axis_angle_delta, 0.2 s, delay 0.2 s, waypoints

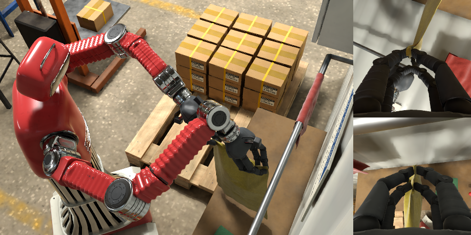R 645 -501 329, 48 -42 -77, -74 -67 -9, 0, tips 18 0 146, 18 12 148, -18 8 148, -18 -6 148. L 556 -377 351, 41 -81 -42, 73 56 -38, 0, tips 19 4 148, 18 -9 147, -18 -5 147, -18 4 147. Camera 327 -979 1352, 11 58 -81, 96 -28 -8

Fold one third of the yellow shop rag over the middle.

right position: 0.1 0.0 0.0; rotation: -0.39 0.28 0.88 1.4; thumb: 0.1 2.7 -1.9; index: 0.0 -4.4 -3.1; middle: 0.0 -4.3 -3.2; ring: 0.0 4.4 -3.4
left position: -0.1 -0.2 -0.2; rotation: -0.36 0.78 0.51 3.2; thumb: 0.0 -3.3 -2.3; index: 0.0 4.3 -3.3; middle: 0.0 4.1 -3.2; ring: 0.0 -4.1 -3.3
